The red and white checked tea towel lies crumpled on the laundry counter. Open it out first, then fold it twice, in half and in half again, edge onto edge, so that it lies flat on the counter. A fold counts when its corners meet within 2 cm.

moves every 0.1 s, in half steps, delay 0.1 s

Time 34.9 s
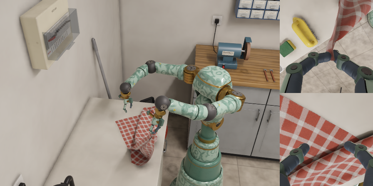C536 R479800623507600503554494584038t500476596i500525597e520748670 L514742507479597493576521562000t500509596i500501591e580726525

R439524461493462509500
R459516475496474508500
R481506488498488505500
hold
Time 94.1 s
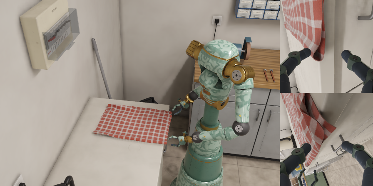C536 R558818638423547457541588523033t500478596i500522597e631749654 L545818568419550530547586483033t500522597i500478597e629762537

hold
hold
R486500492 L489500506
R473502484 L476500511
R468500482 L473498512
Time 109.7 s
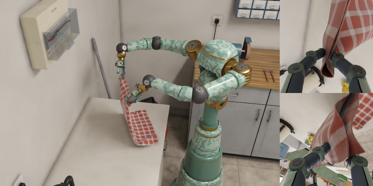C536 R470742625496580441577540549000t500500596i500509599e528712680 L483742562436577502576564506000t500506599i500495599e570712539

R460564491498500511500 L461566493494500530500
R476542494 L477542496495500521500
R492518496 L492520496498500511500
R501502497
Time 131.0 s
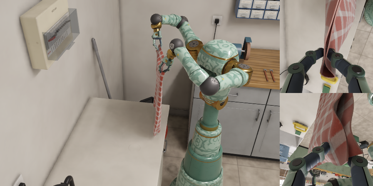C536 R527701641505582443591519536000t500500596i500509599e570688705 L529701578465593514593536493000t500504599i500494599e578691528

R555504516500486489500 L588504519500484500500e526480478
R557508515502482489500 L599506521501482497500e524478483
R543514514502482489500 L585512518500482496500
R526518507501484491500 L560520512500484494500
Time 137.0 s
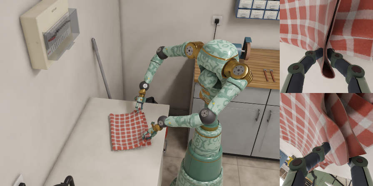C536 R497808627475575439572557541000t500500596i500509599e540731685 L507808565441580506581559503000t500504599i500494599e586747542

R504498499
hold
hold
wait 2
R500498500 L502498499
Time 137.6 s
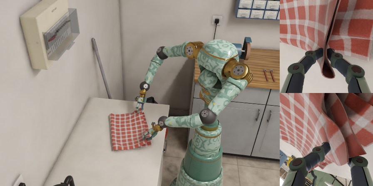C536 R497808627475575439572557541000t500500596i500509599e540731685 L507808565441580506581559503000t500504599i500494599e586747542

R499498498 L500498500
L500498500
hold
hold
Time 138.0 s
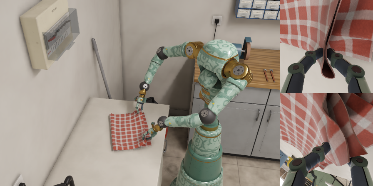C536 R497808627475575439572557541000t500500596i500509599e540731685 L506808565441580507581559503000t500504599i500494599e586747542

R511508502498500507500 L513506501499500503500
R519516506498498511500 L524514506498498507500
R522520507499498513500 L527518509499498509500
R521518509499500513500 L524518508500498506500
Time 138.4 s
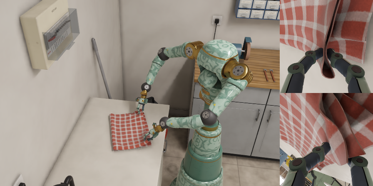C536 R499810628472573438568561541000t500500596i500509599e542733686 L509810566438579505579562503000t500504599i500493599e588749542

R519516510498500511500 L520514508500500504500
R516512509498500507500 L516510509500500504500
R511506507 L511506507
hold
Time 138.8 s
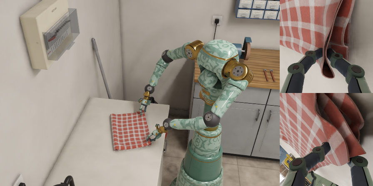C536 R502814630467570437564566540000t500500596i500509599e549739687 L512813568436576505577564503000t500504599i500493599e592752543

hold
hold
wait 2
R488482496501500497500 L490482495e484486497
R469464492502498493500 L472464493e471474496
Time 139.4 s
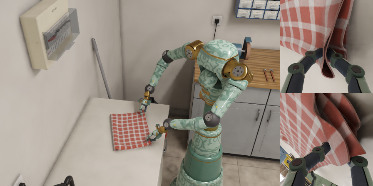C536 R502814630467571437564565540000t500500596i500509599e549739688 L512813568436576505577564503000t500504599i500493599e592753543

R449444489502498489500 L452446490500498500500e460466500
R436430487501498487500 L440434488e455458504
R431422485503498486500 L437426485499498503500e452454509
R429422486503498486500 L437424485498498507500
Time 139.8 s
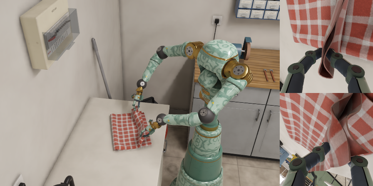C536 R490801628474574438569559542000t500500596i500509599e540730686 L500801565436576504577564504000t500504599i500493599e585746542

R426422485502498489500 L436426487499496513500
R428424484501498491500 L438428489497496520500
R432430484502498493500 L443434489496496523500
R438436487502498493500 L449440489496496523500
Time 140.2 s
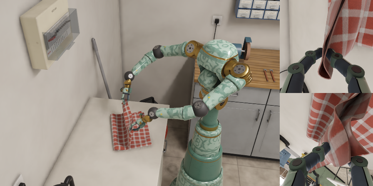C536 R473785624482577439573552544000t500500596i500509599e533726680 L486786563427569501569573504000t500504599i500493599e577738546

R446448488 L459452492495494521500
R458462490 L470464494495494517500
R483486495 L490486497
R506508500 L508508499502500499500
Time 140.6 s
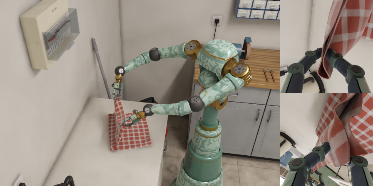C536 R462776622484578439574550545000t500500596i500509599e527726672 L476777561419559496558581504000t500504598i500493599e572734552

R527526505 L525524504504502492500
R543538506 L536534506503504486500
R557550509499498503500 L550546507502504482500
R564558511498496507500 L558554508503504480500
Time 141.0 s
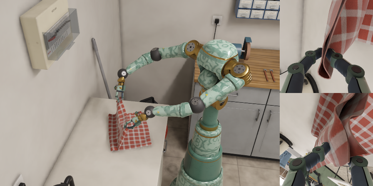C536 R468783623484578439574551545000t500500596i500509599e529727674 L481783562423564499564576505000t500504598i500493599e573736551

R569564513498496507500 L564560511505502479500e521520482
R571566512498496507500 L566562512505502479500
R571564512499496509500 L566562512503502484500
R566560512498496511500 L566558512503500490500
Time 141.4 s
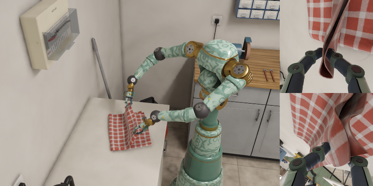C536 R480796626482576438570554546000t500500596i500509599e535730681 L493796564433574502574567506000t500504599i500493599e579741546

R560552512498498511500 L562552511502500493500
R553546510498498511500 L553544510500500496500
R544538509497498510500 L543534508500500500500
R535528508497500510500 L535528508
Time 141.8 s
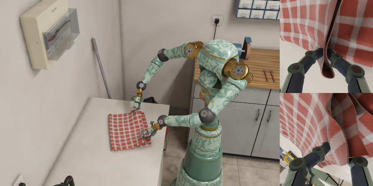C536 R494809628477573436564561547000t500500596i500509599e541735684 L506808566438578503578562506000t500504599i500493599e586748544

R531522508499500509500 L531522508500500504500
R527520505498500507500 L526518507500500504500
R518512502498500505500 L518510504
hold
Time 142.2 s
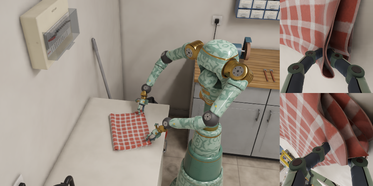C536 R499814630473571435560565546000t500500596i500509599e547739686 L511813568436577503577564506000t500504599i500493599e591752544

hold
hold
hold
hold
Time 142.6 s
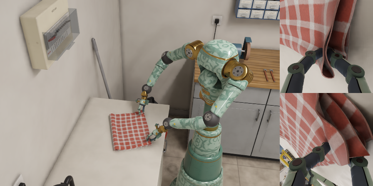C536 R500814630472570434560566546000t500500596i500509599e548740686 L512813568436577503577564506000t500504599i500493599e592753544

Rt500516489i500470479 Lt500479486i500529479
R504496500t500503496i500483490 L502496499t500492494i500515490
R504494499t500488500i500502497 L502494499t500508498i500496497
R502494499t500483500i500509498 L504492499t500514498i500489498
R504494500t500483501i500511499 L506494500t500515499i500487499
R511494500t500491500i500509500 L509496501t500509500i500490500
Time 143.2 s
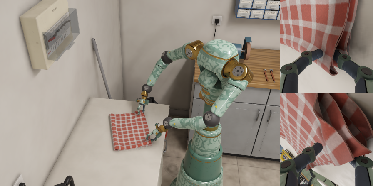C536 R500813630472570434560566546014t500487596i500512597e548739686 L512813568436577503577564506014t500513596i500489597e592753543

R518496504i500504500 L518496504t500502500i500496500
R524498508t500501500i500501500 L525496506
R531496510 L532496505499500503500
R536494510 L536496506i500501500e522506484
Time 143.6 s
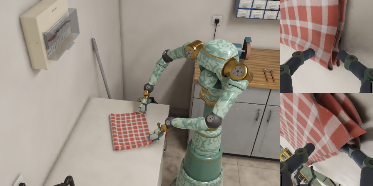C536 R503813631472570434560566546025t500482596i500518597e549738688 L515812569436577503577564506025t500518596i500482597e595754541

R535488513 L538490505500500500500
R530480517501502497500 L534480505
R518468525501508491500 L527468503501500497500
R509458535502514482500 L522458501502500493500
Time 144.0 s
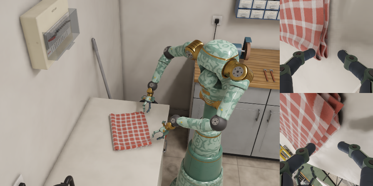C536 R510810634473571435561565545024t500483596i500518597e552734692 L523809570436577503577564506024t500518596i500483597e600754537

R503450542502518478500 L518452498501500491500
R503448542504520477500 L518452498501500491500
R504456533503516480500 L516460498502500493500
R504466522501510485500 L514470497502500495500
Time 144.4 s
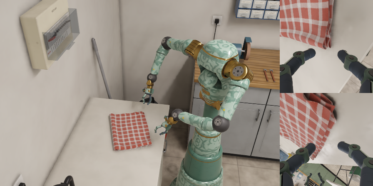C536 R510801642476576440575554538024t500483596i500518597e548719697 L526801570440580503580560506024t500518596i500483597e601751532

R504472518500508487500e505476509 L512474498502500495500
R506474511498506490500e532504518 L510478498
R503480514502506493500e551522524 L508484499
R501490515503506497500e537524514 L506490500499498498500
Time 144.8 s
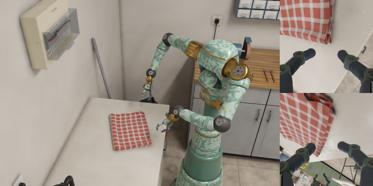C536 R510795646480578441583546533024t500483596i500518597e550714699 L528795569443582504582557507024t500518596i500483597e602749529

Re512510504
L500498500500500500500
hold
hold
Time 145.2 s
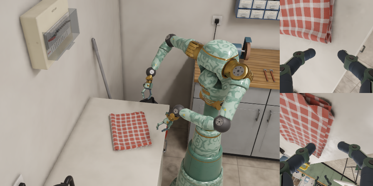C536 R510794648480579442584544532024t500483596i500518597e555716701 L528794570444583504583556507024t500518596i500483597e601749529

hold
R496506482t500492500i500508500
R488516466 L504500499
R484522463e466520476
R483524466e486540480
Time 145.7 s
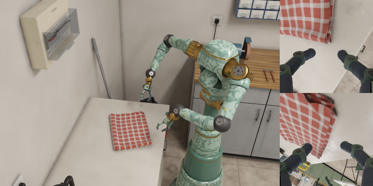C536 R509796644480579442584545532034t500477596i500522597e550717698 L529794570444582504582556507024t500518596i500483597e601749529

R486526462e497554480
R485532461e502566476
R485536461e502568471
R488532466e502558470
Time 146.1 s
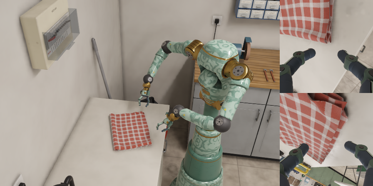C536 R505803636480579442584545532039t500475596i500525597e548727694 L529794570444583504582556507024t500518596i500483597e602749529

R491524476
R497512486
hold
hold
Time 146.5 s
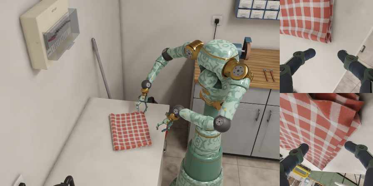C536 R502808631480579442584544532039t500475596i500525597e549736689 L529794569444583504582556507024t500518596i500483597e602748529

R502512499
R499526498
R499526498
R502520499
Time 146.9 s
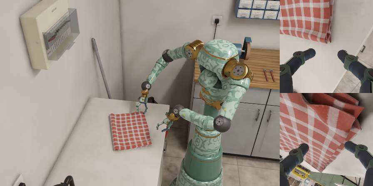C536 R502811631480579442584545532039t500475596i500525597e549739687 L529794570444583504582556507024t500518596i500483597e602748529

R501512502
R501508504
R499504509
R498502511
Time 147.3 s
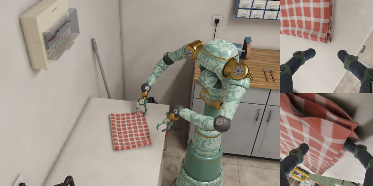C536 R501815631480579442584545531038t500475596i500524596e550742686 L529794569444582504582556507024t500518596i500483597e601748529

R496502512
R496500512i500505501
R499500509
Ri500507501
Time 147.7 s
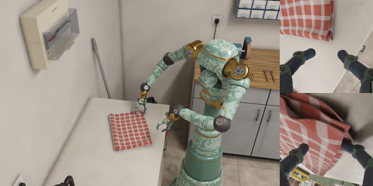C536 R500815633480579442584544531036t500475596i500521596e551742686 L529794569444583504582556507024t500518596i500483597e601748529

hold
Ri500508502
Ri500509502
R504496505i500510502
R503494508i500511501
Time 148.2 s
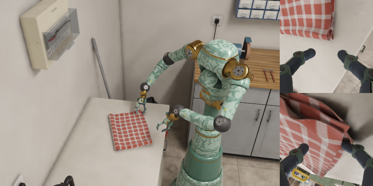C536 R500815634480579442584545531036t500475596i500522597e551742686 L529794569444582504582556507024t500518596i500483597e601748529

R500496513
R500498517i500509500
R502500516i500508500
R502500516
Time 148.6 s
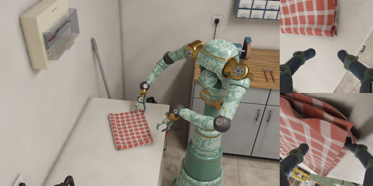C536 R499814636480579442584545531040t500475596i500526597e551741687 L529794569444583504582556507024t500518596i500483597e601748529

R501502515
R500502513
Ri500507500
R503502503
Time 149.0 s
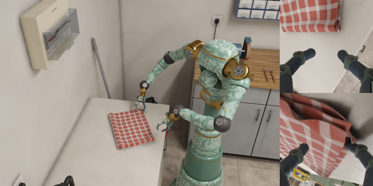C536 R499814639480579442584544531040t500475596i500526597e552741687 L529794569444582504582556507024t500518596i500483597e601748529

hold
Ri500507500
R503498501
R503484501
R506470504
R507466514500506500500i500500499
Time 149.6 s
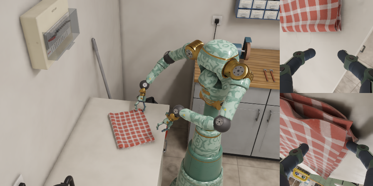C536 R499813639480579442584544532043t500475596i500529597e552740688 L528794569444583504583556507024t500518596i500483597e601748529

R510474528500514500500i500495500
R511490553500524500500i500494500
R512504572501530502500
R512508568501528502500
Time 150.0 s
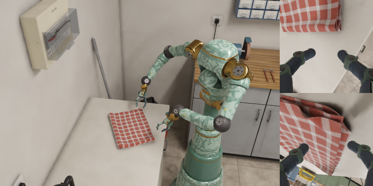C536 R500809646474579445587544523042t500475596i500528597e553733694 L529794569444582504582556507024t500518596i500483597e602748529

R510506552500522500500
R506502528
R503500508
hold
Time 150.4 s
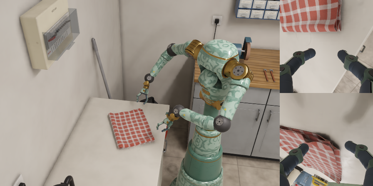C536 R502810657466579450589544509040t500475596i500526597e558731697 L529794570444583504582556507024t500518596i500483597e602748529

hold
R503496490503512490500t500494500i500506500
R500494483503526480500t500492500i500508500
R498492484504532475500t500493500e439454486
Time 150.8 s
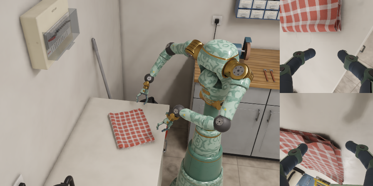C536 R502810656466581451591542506042t500473596i500526597e555730697 L529794570444582504582556507024t500518596i500483597e601748529

R500492483504534475500e451466484
R502490482503536473500e472482489
R499490479505544466500
R497492475505550462500
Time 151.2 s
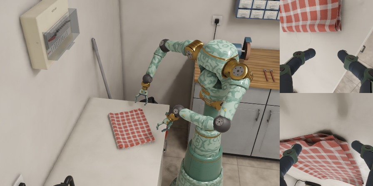C536 R501809652473589463596521480055t500467596i500533597e545722694 L528794570444582504582556507024t500518596i500483597e601749529

R495494468504548464500
R495502463504538471500
R496512461503522484500
R497516463
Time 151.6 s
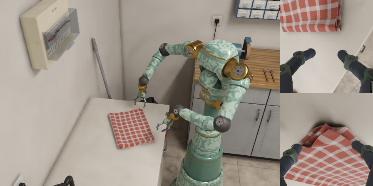C536 R499809646485595472588500452056t500467596i500533597e544728691 L529794569444583504582556507024t500518596i500483597e602749529

R501512478
R504504492500500500500
hold
hold
hold
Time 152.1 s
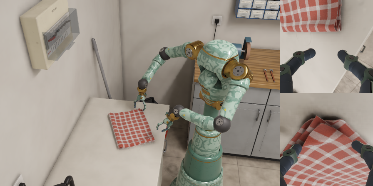C536 R499811642485595473587499450056t500467596i500533597e544734687 L529794569444583504582556507024t500518596i500483597e601749529

hold
R503498501
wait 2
R504500500
R504508500
R506518498
R505520496
